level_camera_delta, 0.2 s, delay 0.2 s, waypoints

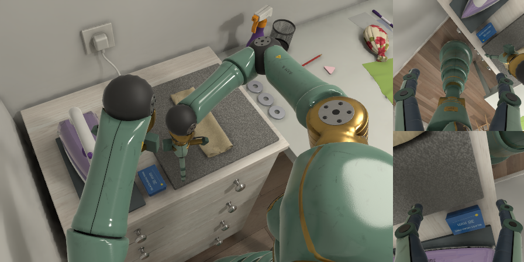R 5 775 445, 0 100 0, 23 0 -97, 83, tips 0 -48 97, 0 48 97. L -65 534 296, 0 100 0, 27 0 96, 83, tips 0 50 96, 0 -49 97. Camera 1642, 5 82 57, 100 -6 0

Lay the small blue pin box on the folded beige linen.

R444496479500470501500t500498499i500501500 L501500500500500500500
